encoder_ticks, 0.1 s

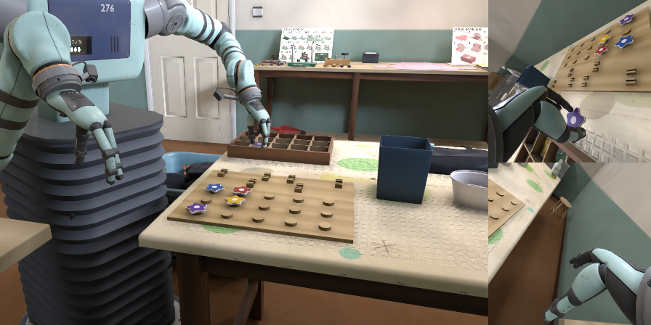R joints 23 15 -7 140 68 -149 82, 419 -196 171, 0 0 -100, 100 0 0, 81, tips 13 -10 103, 18 89 104, 3 89 105. L joints -28 73 0 138 43 -49 54, 305 342 67, 0 -1 -100, -98 20 0, 21, tips 13 -16 105, 13 -61 105, 6 -38 53. Torso joints 195. Base. Camera 936 -476 364, -61 73 -32, 77 64 0
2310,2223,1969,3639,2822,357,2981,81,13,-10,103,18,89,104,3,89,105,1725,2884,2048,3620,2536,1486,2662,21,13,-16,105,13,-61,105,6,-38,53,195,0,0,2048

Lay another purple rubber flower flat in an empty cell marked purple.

2310,2223,1968,3638,2822,356,2981,81,13,-10,103,18,89,104,3,89,105,1564,2934,2153,3580,2539,1653,2564,7,13,-25,104,14,-53,104,6,-38,53,195,0,0,2048
